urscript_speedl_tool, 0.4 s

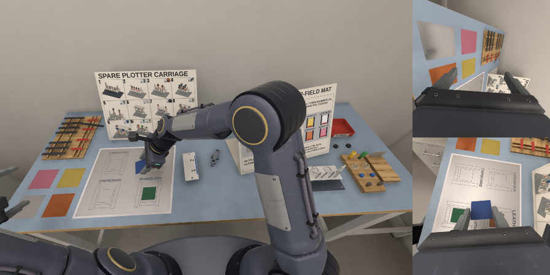R -229 569 350, -59 81 -5, -24 -12 96, 50. L -590 535 245, -5 57 82, -3 -82 57, 110. Base. Head -3 50. Camera 665, 0 77 64, 100 0 0

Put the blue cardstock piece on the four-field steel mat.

speedl(in_tool([0.145, 0.155, 0.208, -0.05, 0.27, 0.42]), a=5) # right
rq_move(145) # right
speedl(in_tool([0.000, 0.000, 0.000, 0.00, 0.00, 0.00]), a=5) # left
rq_move(0) # left
set_base([0.000, 0.000, 0.000])
set_head([0.00, 0.00])
